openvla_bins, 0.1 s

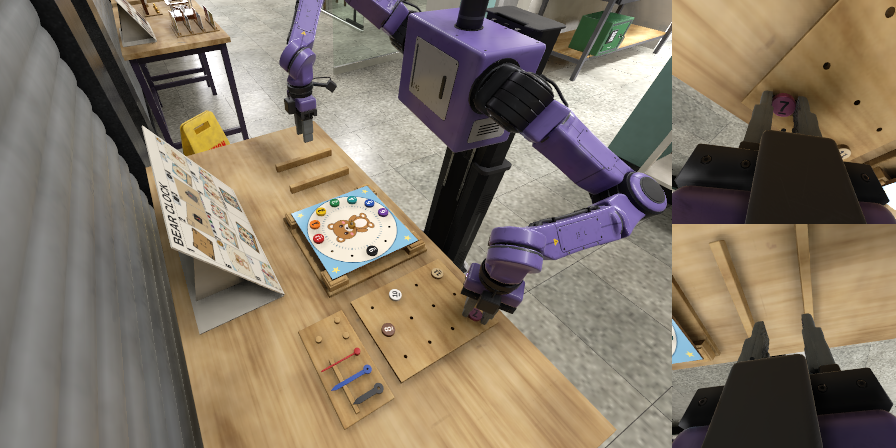R -94 -271 963, 1 69 73, -47 -64 61, 40. L 294 186 673, 1 69 73, -89 -33 33, 27. Base. Camera 646, -2 -69 -73

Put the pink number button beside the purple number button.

128 128 128 128 128 128 109 126 117 124 128 129 129 45 128 128 128
